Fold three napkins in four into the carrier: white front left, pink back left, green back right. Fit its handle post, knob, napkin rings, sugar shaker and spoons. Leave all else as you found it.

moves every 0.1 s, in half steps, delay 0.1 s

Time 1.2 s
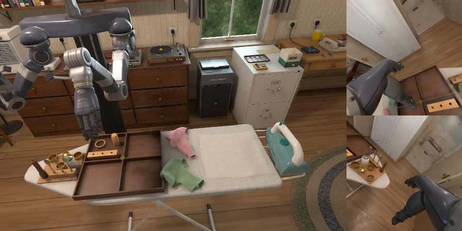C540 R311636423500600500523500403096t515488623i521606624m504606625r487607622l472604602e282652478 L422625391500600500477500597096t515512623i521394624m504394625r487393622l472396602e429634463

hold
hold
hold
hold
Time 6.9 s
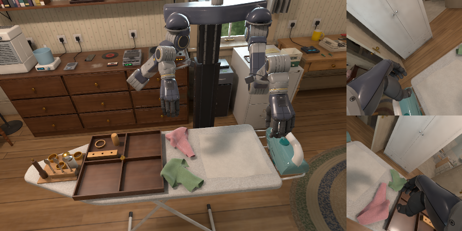C540 R500642428500600501512501401035t515521624i521571626m504572625r488572622l473575609e451639494 L588641393500600500499500600036t515479624i521427626m504428625r488428622l473425609e603642474

R549522460498496500500t500503499i500497499m500497499 L517536495500504500500t500496499i500504499m500503499
R547522460t500502500i500500499m500499500 L515536495500504500500t500498500i500501500m500501500
R544522457498498498500t500504500i500498500m500499500 L513536495t500496500i500502500m500501500
R544522455498498498500t500500501i500501500m500501500 L511534496498504500500t500500501i500499500m500499500
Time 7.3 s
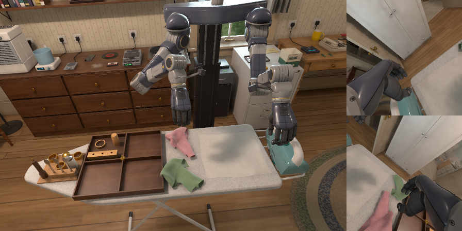C540 R510647418499600501514501401031t515523624i521569625m504570625r488571622l473573609e457639486 L592650391500600500501500600031t515477624i521431625m504430625r488429622l473427609e605646477

R544526453498496500500 L511536496i500499500
R545526448t500499500i500501500 L510538498500502500500t500501500
R546528444498498500500 L508538498500504500500
R546532442498496500500 L506536499500504500500
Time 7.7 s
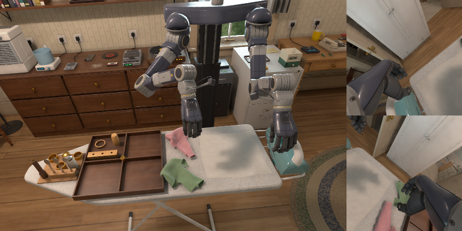C540 R520653407499600500516500401032t515523625i521570625m504570625r488571622l473573609e464639478 L594658389500600500504500600032t515476625i521430625m504430625r488429622l473427609e606649479

R544534442 L504536499
R540536445500498498500 L502538502500502500500
R535538450498496498500 L501538504
R530540457498496500500 L501538504
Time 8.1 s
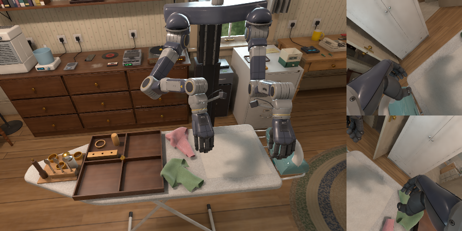C540 R530661394500600501519501402032t515523624i521570625m504570625r488571622l473573609e472637471 L595666389500600500506500600032t515477624i521430625m504430625r488429622l473427609e607652482

R522544469 L501538504
R516546478498498500500 L501540504
R508554490 L500540502
R502558498498498498500e504518509 L500538502
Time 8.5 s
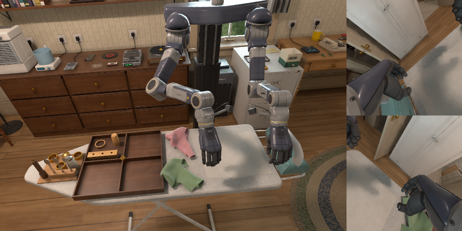C540 R535671386499600501521501402032t515523624i521570625m504570625r488571622l473573609e479638469 L595675389500600500506500600032t515477624i521430625m504430625r488429622l473427609e607655485

R498552502 L500530502
R498536502 L500520502
R501520504 L503512504
hold
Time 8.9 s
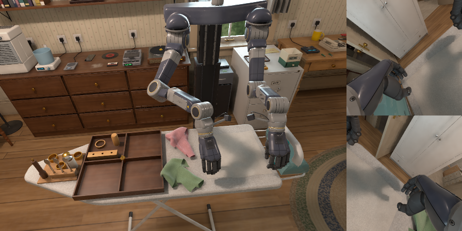C540 R535682385500600500522500402032t515523624i521570625m504570625r488571622l473573609e479642471 L595683389500600500506500600032t515477624i521430625m504430625r488429622l473427609e607657487

L500498502
hold
hold
hold
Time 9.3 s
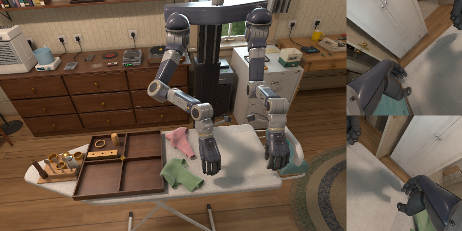C540 R535683385500600500522500402032t515523624i521570625m504570625r488571622l473573609e479643471 L595683389500600500506500600032t515477624i521430625m504430625r488429622l473427609e607657488

hold
R501496504 L501496504
hold
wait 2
R501502504 L500504502
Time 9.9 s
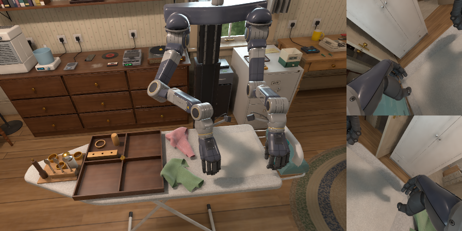C540 R535683385500600500522500402032t515523624i521570625m504570625r488571622l473573609e479643471 L595683389500600500506500600032t515477624i521430625m504430625r488429622l473427609e607657488

R501508504 L499508504498500500500
R501514504 L497512507
R501516504 L497516507498500500500
R501518504498500500500 L499520504
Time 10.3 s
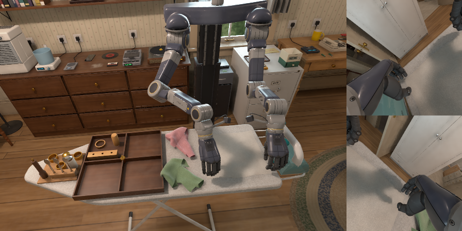C540 R535685386500600500522500402032t515523624i521570625m504570625r488571622l473573609e479644472 L594685389500600499506501600032t515477624i521430625m504430625r488429622l473427609e607658489

R498518502 L501520504498500500500
R498518502498500498500 L501518504
R501518504498500498500 L499516504498500500500
R501514504 L498514502
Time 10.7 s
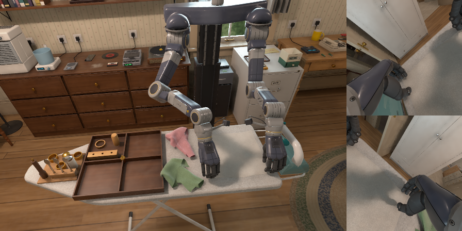C540 R535690386500600498522498402032t515523624i521570625m504570625r488571622l473573609e480646474 L594690390500600498506502600032t515477624i521430625m504430625r488429622l473427609e607660491

R500510502 L500510502
hold
hold
hold
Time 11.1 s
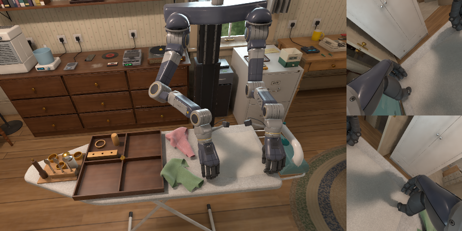C540 R535691386500600498522498402032t515523624i521570625m504570625r488571622l473573609e480646474 L594691390500600498506502600032t515476624i521430625m504430625r488429622l473427609e607660492

Rt500504500i500497500m500497500r500495500l500496500 Lt500496500i500504500m500503500r500504500l500504500
Rt500505500i500496500m500496500l500495500 L500504502t500495500i500505500m500504500r500505500l500505500
R500504502i500496500m500496500r500495500l500495500 Li500505500m500504500r500505500l500505500
R500504502t500506500i500496500m500496500r500495500l500495500 Lt500494500i500505500m500504500r500505500l500505500
Ri500496500m500496500r500495500l500495500 Lt500494500i500505500m500504501r500505500l500505500
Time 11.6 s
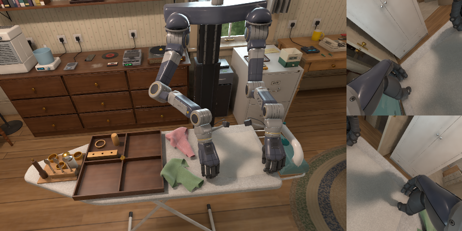C540 R535691386500600498522498402027t515525625i521567625m504567625r488566622l473568609e480646474 L594691390500600498506502600026t515475625i521434625m504433625r488434622l473432609e607660492

Rt500507499i500496500m500496500r500495500l500495500 Lt500494500i500505500m500504501r500505500l500505500
Rt501502499i500495500m500496500r500494500l500495500 Lt500493499i500506500m500505500r500505500l500505500
Ri500495500m500496500r500495500l500495500 Lt500492499i500506500m500506500r500505500l500505500
Ri500495500m500496500r500494500l500495500 Lt500492499i500506500m500506500r500505500l500505500
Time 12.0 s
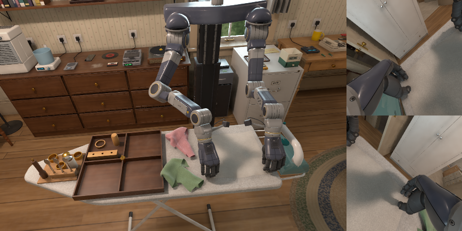C540 R535691386500600498522498402020t514527625i521562625m504562625r488560622l472562609e480646474 L594691390500600498506502600018t515472625i521440626m504438626r488439622l472438609e607660491

Ri500495500m500496500r500494500l500495500 Lt500493500i500506500m500505500r500505500l500505500
Ri500495500m500496500r500494500l500495500 Lt500493500i500506500m500506500r500505500l500505500
Ri500495500m500496500r500494500l500495500 Lt500493499i500506499m500506499r500505500l500505500
Ri500495500m500496500r500494500l500495500 Lt501491499i500506498m500506499r500506500l500505500
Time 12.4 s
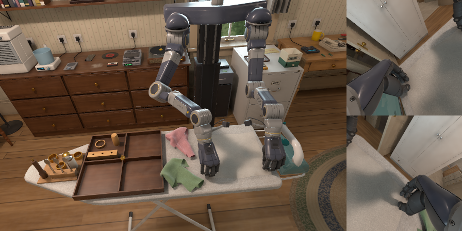C540 R535691386500600498522498402015t515526624i521556626m504557625r487553622l472556609e480646474 L594691390500600498506502600007t514467625i521447626m504445626r488446622l472444609e607660491

Ri500494499m500495500l500495500 Lt501491499m500506500r500506500l500505500
Rt500501500i500494499m500495500l501496500 Ll501504500
R500504502i500495499m500495500 Lt500491499m500503500
Rm500495500 Lt500491499
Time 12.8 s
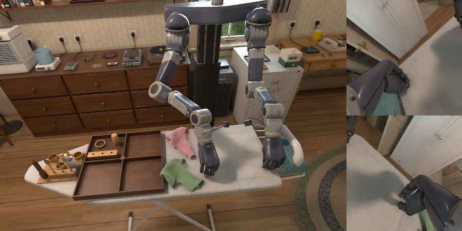C540 R535691386500600498522498402009t515527624i521549625m504552625r487547622l472550609e480646474 L594691390500600498506502600000t515462626i521451625m504452626r487452622l472450609e607660491

Rt501505500i500499500m500500499 Li499500500
Rt501510499i500498499m500500499 Lt501491497i499502500m500503499
Rt501514497i499495498m500499499 Lt502485495i499507498m500504498
Rt501514497 Lt502484495
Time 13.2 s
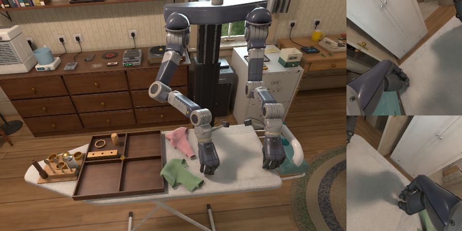C540 R535691386500600498522498402004t515528624i521546624m504549624r487547622l473549609e480646474 L594691390500600498506502600000t514460626i521449626m504452626r488453622l473451609e607660491

Ri500498499m500497499
Rm500498500
Rm500498500
Rt502509498 Li499508497
hold
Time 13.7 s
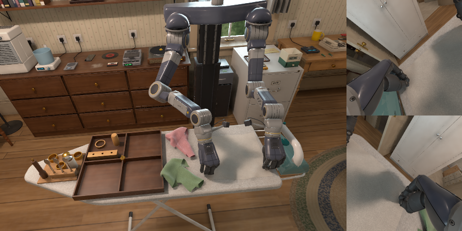C540 R535691386500600498522498402000t514535624i521543623m504546624r487547622l473549609e480647474 L594691390500600498506502600000t514458626i521450626m504453626r488453622l473451609e607660491

hold
R500492500m500499500 L502494502
R500484500 L502486502
R500484502t501509498 L500484500
hold
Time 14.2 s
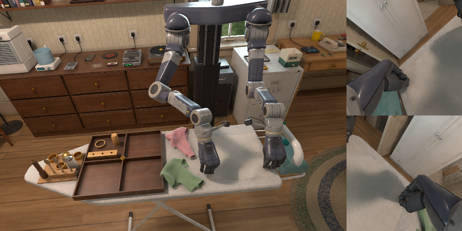C540 R535690386500600498522498402000t514535624i521544623m504545624r487547622l473549609e480646474 L594690390500600498506502600000t514458626i521450626m504453626r488453622l473451609e607660491

hold
Rt502510497i499501500m500503500r500504500l500504500 Lt501499499i500500499m500497500r500496500l500496500
Li500500499
Li500501500
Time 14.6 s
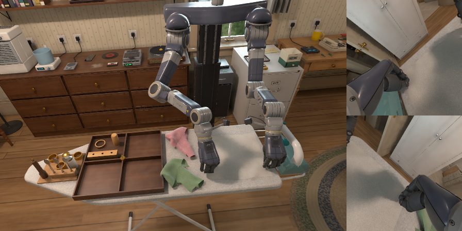C540 R535689386500600498522498402000t514536624i521545624m504546624r488549622l473551609e480646474 L594689390500600498506502600000t514458625i521449626m503451626r488451622l473449609e607660491

Lt501494498i500503499m501500499
Lt501491497i499505499m501501499
R500498502t502508498i500501500r500501500 Lt501493498i499504499r500499500
Rt502500499i501509502m500509501r499508501l498508501 L502498500t501503500i500495501m500492501r499492501l498492501
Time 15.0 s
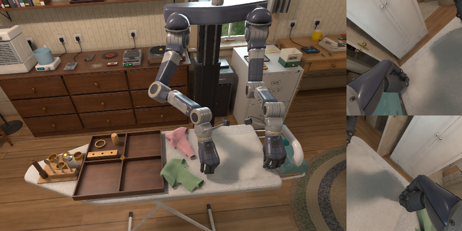C540 R535689386500600498522498402000t514537624i520545624m504548624r487551622l473553609e480646474 L594689390500600498506502600000t515457625i521448626m504450625r488449622l473447609e607660491

R500498502502500502500t501486500i501521503m500518501r499521501l498520501 L502500498502500500500t500518501i500484501m499478503r499480501l498480501
Rt501478501i501531502m500528501r500522500l499525500 L501498496t501525500i501473501m500475502r500478500l499475500
R502498502502500500500i500527500r501521499l501519499 L501498496502500500500t500524499i500478499m500478499r501479499l501481499
R502498502502500500500t500488500i500516498m500515500l502511499 L501498496502500500500i500485498l502489499
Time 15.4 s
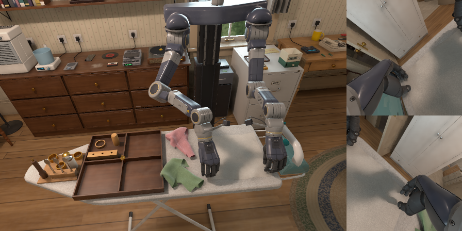C540 R535689386500600499522500402032t515522624i521568627m504570626r487571623l471574610e480646473 L594689389500600499506501600031t515475625i521430628m504429627r487429623l471426610e607659490

R500498502502500502500i500506499l501505499 L501498496502500500500l501495499
hold
Rt500499500i500501500
hold
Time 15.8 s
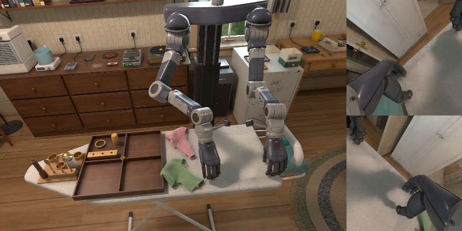C540 R535689386499600501522501402050t515514624i521579626m504579625r488580622l472582609e481645473 L594689388500600501506499600050t515486624i521421626m504420625r488420622l472418609e607658488

hold
R500502502 L500502502
R500508502 L500508502
R500510502 L501510504
R501508504 L501508504
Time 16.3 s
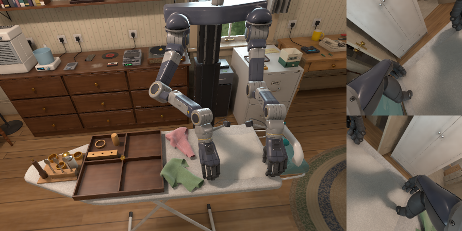C540 R535690386499600501522501402050t515514624i521579625m504579625r488580622l472582609e481645473 L594690388500600501506499600050t515486624i521420626m504420625r488420622l472418609e607658488

R501506504 L500508502
R500506502 L500508502
R500506502
hold
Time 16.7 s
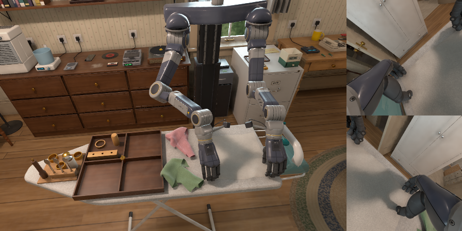C540 R535691386499600500522500402050t515514624i521579625m504579625r488580622l472582609e481646473 L594691388500600500506500600050t515486624i521421625m504421625r488420622l472418609e607658489

R500506502 L500508502
Ri500501500
hold
R500510502504500499500 L500510502506500499500
R500512502506500501500 L500512502
L500514502506500501500i500499500
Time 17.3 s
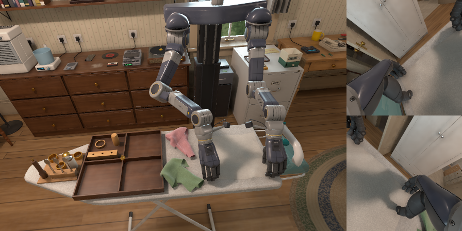C540 R535691386500600500522500402050t515514624i521579625m504579625r488580622l472582609e481646473 L594691388500600500506500600050t515486624i521421625m504421625r488420622l472418609e607658488

L501514504
Ri500502500 Lm500499501
Rm501501501 Li500498500
Rt500504500i500497501m500497501r500496500l500495500 Lt500496500i500503500m500503500r500504500l500505500
Rt500505500i500496500m500496500r500495500l500494500 Lt500495500i500505500m500504500r500505500l500506500
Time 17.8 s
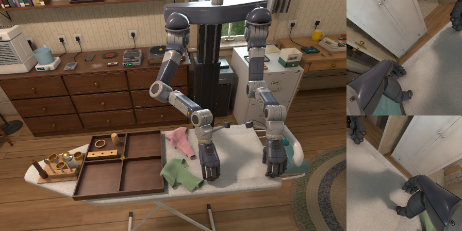C540 R535691386499600501522501402050t515514624i521579625m504579625r488580622l472582609e481645473 L594691387499600501506499600049t515486624i521421625m504421625r488420622l472418609e607657488

Rt500505500i500495500m500496500r500495500l500494500 Lt500495500m500504500r500505500l500506500
Rt500504500i500495500m500495500r500496500 Lt500496500m500504500r500504500
Rt500505499i500497500m500499500r500496500l500498500 Li500504500m500504500
Rt501519496i500490498m500496499l500498500 Lt501489499i500506500m500503500r500503500l500502500
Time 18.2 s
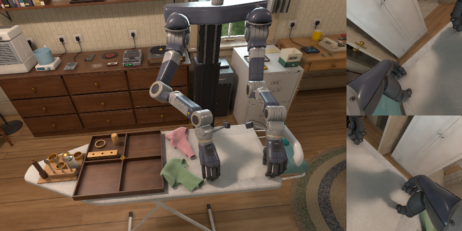C540 R535691385499600501522501402043t515518624i521576625m504576625r488574622l472575609e481645473 L594691387499600501506499600042t515481624i521424625m504424625r488426622l472425609e607657488

Rt503530491i500483496m500492498r500497500l500497500 Lt502476494i500513498m500506499r500503500
Ri500483497m500491498r500498500 Lt503471491i500518497m500508498r500503500l500503500
Rt499487503i500502501m500500501r500501500l501502500 Lt499508501i500503500m500500501r500499500l501499500
Ri500511503m500503503
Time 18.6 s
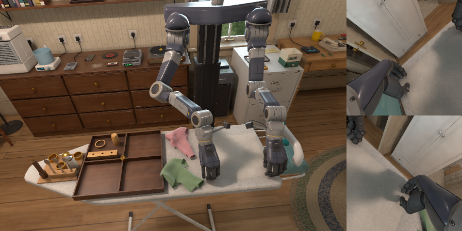C540 R535692385499600501522501402007t517544618i521563622m504570623r488571622l472572609e481645473 L594691387499600501506499600014t517460620i521431624m504430624r488429622l472427609e607657488

Ri500513503 Li500492502
R501510504i500511503m501503503 Li500493502l500499500
Ri500509502 Li500493501m500497501
Rm501502502 Li500493501
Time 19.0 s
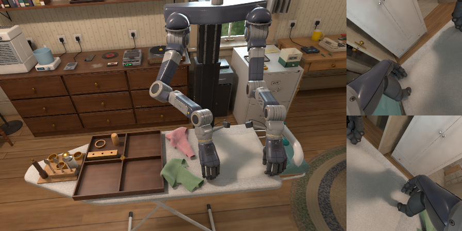C540 R535691386499600501522501402033t515522624i521569625m504572625r488572622l473575609e481645473 L594691388499600501506499600033t515478624i521431625m504428625r488427622l473425609e607657488

Ri501508501
Li501493501m500498501
Ri501508500 Li501492501
Ri501508500
Rm500503501 L500514502502502500500i501492502m500498502
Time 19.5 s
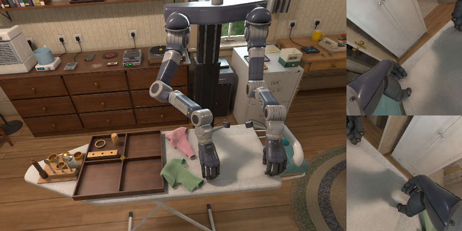C540 R535691386499600501522501402036t515522624i521573625m504572625r488572622l473575609e482645473 L594691388500600501506499600035t515479624i521429625m504428625r488427622l473425609e607657488

L500516502
L500516502502500500500m500497502
Ri500504501 Li500492501
Li500491501
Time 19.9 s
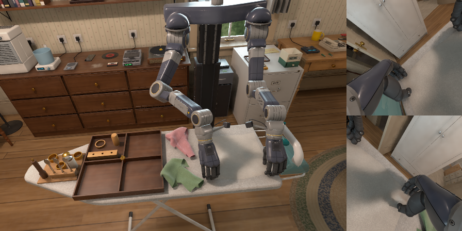C540 R535691386499600501522501402037t515522624i521575625m504572625r488572622l473575609e482645472 L594691388500600500507500600035t515479624i521429626m504428625r488427622l473425609e607657488

Ri500503501m499503501
Ri501502501 Lm500496501
Rt500503501i500498501m500497501r500495500l500496500 Lt500497501i500501501m500503501r500505500l500504500
Rt500504500i500495500m500495500r500494500l500495500 Lt500496500i500505500m500505500l500505500
Rt500504500i500494500m500495500l500495500 Lt500496500i500505500m500505500r500505500l500505500
Rt500505500i500493500m500495500l500496500 Lm500501500r500504500l500505500
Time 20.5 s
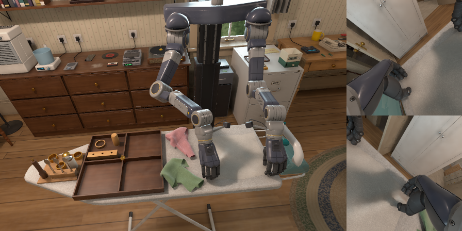C540 R535691385499600501522501402032t515524625i521572626m504570626r488568622l473571609e482645472 L594691387499600500507500600029t515476624i521432626m504432626r488432622l473429609e607657488

Rt500501500i500497500m500499500r500498500l500496500 Lt501489498i500507498m500503499r500506500l500507500
Rt501513497i500492498m500496499r500496500l500495500 Lt502479494i500511497m500505498
Rt502525492i500485496m500492497r500495500l500495500 L502516510t502476493i499514496m500507498r500504500
Rt502525491i500483495 Lt501486495r500503500l500502500
